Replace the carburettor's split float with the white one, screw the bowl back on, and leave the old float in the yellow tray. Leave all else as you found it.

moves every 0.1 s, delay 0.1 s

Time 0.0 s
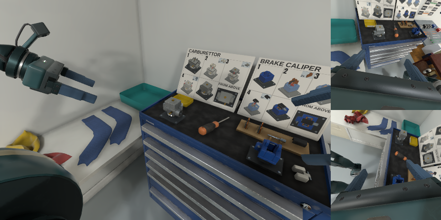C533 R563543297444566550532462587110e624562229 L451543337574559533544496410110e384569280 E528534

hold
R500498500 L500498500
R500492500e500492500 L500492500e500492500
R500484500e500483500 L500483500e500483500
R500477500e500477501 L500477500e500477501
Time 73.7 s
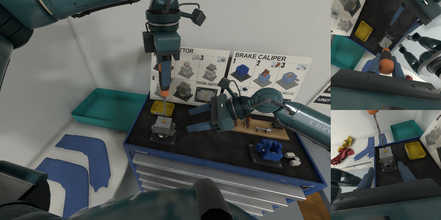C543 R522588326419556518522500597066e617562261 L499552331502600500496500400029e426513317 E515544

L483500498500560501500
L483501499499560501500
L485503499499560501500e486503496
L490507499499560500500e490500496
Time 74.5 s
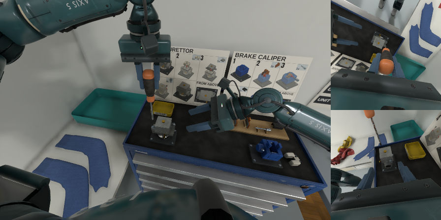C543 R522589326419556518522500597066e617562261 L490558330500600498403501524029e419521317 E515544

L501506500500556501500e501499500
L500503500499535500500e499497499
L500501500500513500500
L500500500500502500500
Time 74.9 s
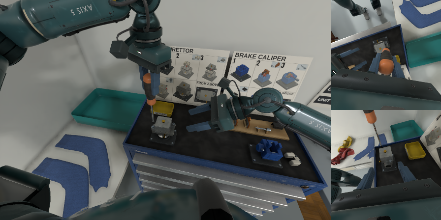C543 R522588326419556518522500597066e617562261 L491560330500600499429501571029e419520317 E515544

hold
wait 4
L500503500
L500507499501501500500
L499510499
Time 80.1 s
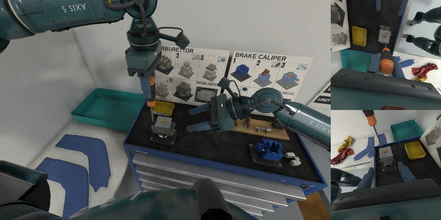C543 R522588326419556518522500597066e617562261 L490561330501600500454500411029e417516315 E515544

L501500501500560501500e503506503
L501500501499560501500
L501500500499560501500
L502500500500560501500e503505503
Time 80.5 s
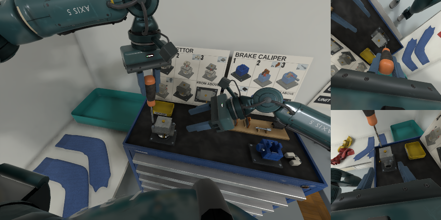C543 R522588326419556518522500597066e617562261 L490561330501600498402500480029e418519316 E515544

L501500500500560501500
L501501499500560501500
L501503500500556501500
L501505500500535501500
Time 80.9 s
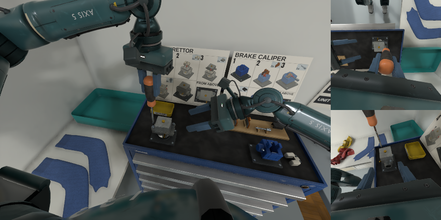C543 R522588326419556518522500597066e617562261 L491562330499600499422500562029e419522317 E515544

L501506500500509500500
L500504500500477500500e499497499
L499504501500453499500e495495497
L499502501501442498500e494493496
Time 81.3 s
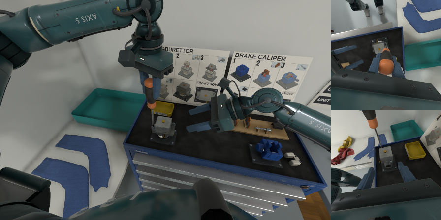C543 R522588326419556518522500597066e617562261 L491563330499600499409500542029e419522317 E515544

L499502500501440498500
L499502500501439499500
L499502500500440499500
L499502500500439499500e496492496
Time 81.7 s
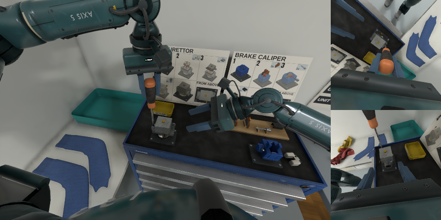C543 R522588326419556518522500597066e617562261 L490563330500600499410500456029e417519316 E515544

L499502499501439499500
L499502499501440499500
L500502499500440499500
L500502500500439499500
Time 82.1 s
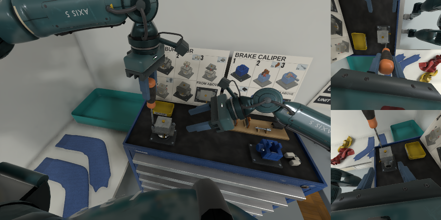C543 R522588326419556518522500597066e617562261 L490563330501600500477500403029e416516315 E515544

L500502499500439499500e498490496
L500502499501439499500
L500503499501440499500
L501503499500440499500
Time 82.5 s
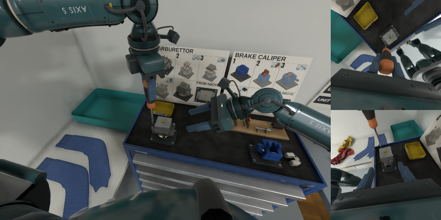C543 R522588326419556518522500597066e617562262 L490563330501600502562501421029e416512314 E515544

L501503500500440499500e502490497
L501503500500440499500
L501503500500439499500
L501503500500439499500e503490496
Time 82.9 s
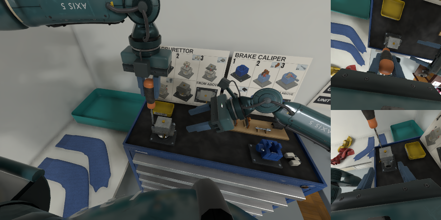C543 R522589326419556518522500597066e617562262 L491563330500600502600500499029e417508312 E515544

L501503501500440499500
L501503501500440499500
L501503501500443499500
L500503500500464500500
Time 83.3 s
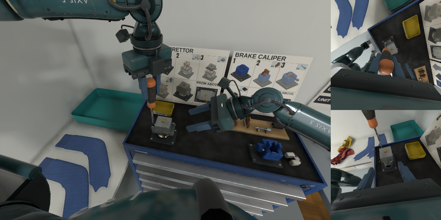C543 R522588326419556518522500597066e617562262 L491562330499600501566500576029e419504311 E515544

L500503500500487500500
hold
hold
L500498500
L500494500500504500500
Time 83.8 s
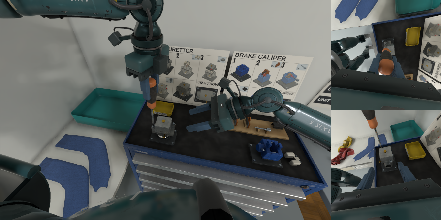C543 R522588326419556518522500597066e617562261 L491562330499600501556500583029e419503310 E515544

L500494500500524500500e499500500
L499497499499547501500e497505502
L499500499499558501500
L499500500500560500500
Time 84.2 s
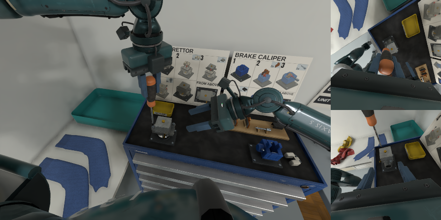C543 R522588326419556518522500597066e617562261 L491561329499600501592500538029e418505311 E515544

L499500500500560500500
L499500500500559501500e497509503
L499500500499560501500
L499499500499560501500
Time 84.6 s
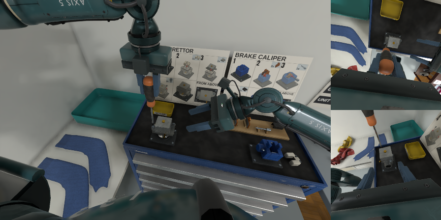C543 R522588326419556518522500597066e617562261 L490561329501600501588500453029e417510313 E515544

L499500501500560501500e499509503
L500500501500560500500
L500500501499560501500
L500500501500559501500e500508503
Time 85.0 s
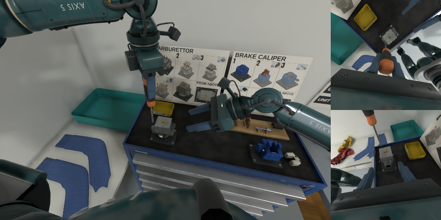C543 R522588326419556518522500597066e617562261 L490561330501600500518500402029e416515314 E515544

L500500501500559501500
L500500501499560501500
L501500501499560501500e502506503
L501500502500560501500
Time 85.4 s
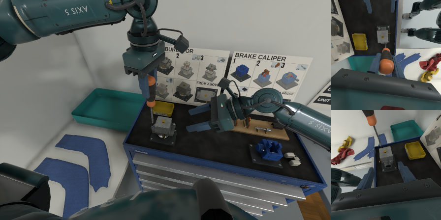C543 R522589326419556518522500597066e617562261 L490561330501600499435500424029e417518315 E515544

L501499501500560501500
L502500500499560501500
L502500500499560501500e504506503
L502500500500560501500
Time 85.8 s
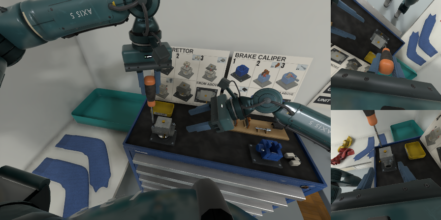C543 R522589326419556518522500597066e617562261 L491561330500600499400500503029e419521317 E515544

L501500500500560501500
L501503499499556501500e502505502
L501505500499535501500
L500506500500509500500
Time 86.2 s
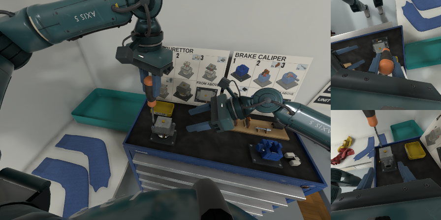C543 R522588326419556518522500597066e617562261 L491562330499600499428500570029e420523318 E515544

L499504500501477499500
L499503501501453498500
L499502501501442498500
L500502501501439499500e496493497
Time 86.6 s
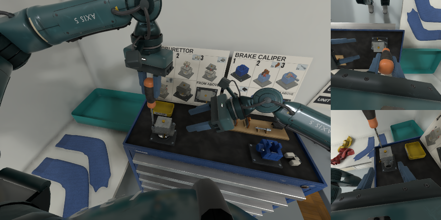C543 R522588326419556518522500597066e617562261 L491563331500600499402500522029e419523317 E515544

L500502501501439499500
L499502500501439499500
L499502500501439498500
L499502499501440498500e496493496
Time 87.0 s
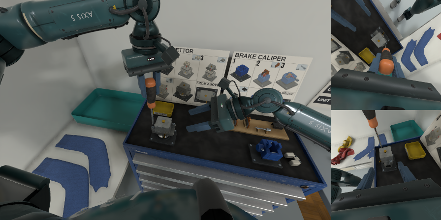C543 R522589326419556518522500597066e617562261 L490563330501600499422500437029e417520316 E515544

L499502499501439499500
L500502499501439499500
L500502499500439499500e498490496
L500502499500439499500
